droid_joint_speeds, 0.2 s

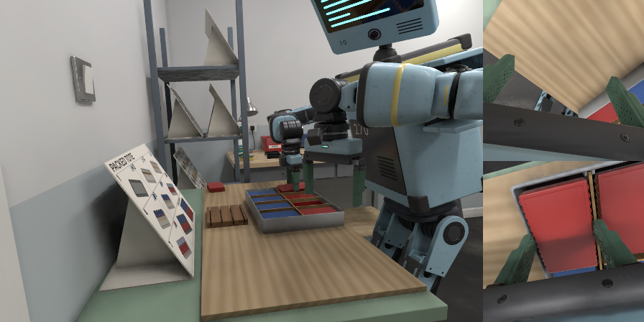R joints 90 33 -92 123 -103 93 -92, 333 -115 74, -4 -8 -100, -5 100 -7, 69. L joints 91 72 -75 124 -92 94 -96, 370 337 165, 0 -1 -100, 54 -84 1, 110. Torso joints 489. Base. Camera 610 909 344, -8 -98 -16, -99 9 -5

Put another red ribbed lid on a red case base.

[0.00, 0.02, -0.01, 0.06, -0.07, 0.00, 0.05, 0.45, 0.00, 0.00, 0.00, 0.00, 0.00, 0.00, 0.00, 0.00, 0.000, 0.000, 0.000, 0.00]
